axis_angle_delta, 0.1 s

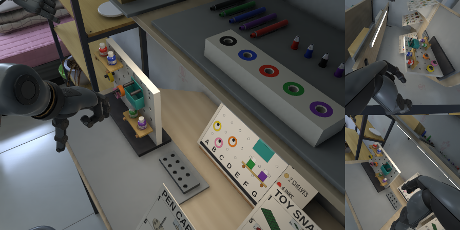R 492 -261 434, 0 0 -100, 87 50 0, 96, tips 17 -13 122, 29 105 124, 6 107 125, -13 40 67. L 536 390 357, 61 19 -77, -48 86 -17, 26, tips 16 -17 124, 26 -75 125, 6 -44 75, -13 -40 67. Camera 476 -727 921, 30 62 -73, 90 -44 0

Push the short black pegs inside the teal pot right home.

right position: 0.0 0.0 0.0; thumb: 0.0 0.0 0.0; index: 0.1 0.2 -0.1; ring: 0.0 0.0 0.0
left position: 0.3 -0.9 -0.3; rotation: 0.43 0.81 0.40 0.1; gripper: 2.1; thumb: 0.0 -0.5 0.0; index: -0.1 0.5 0.0; middle: 0.0 0.0 -0.1; ring: 0.0 0.0 0.0
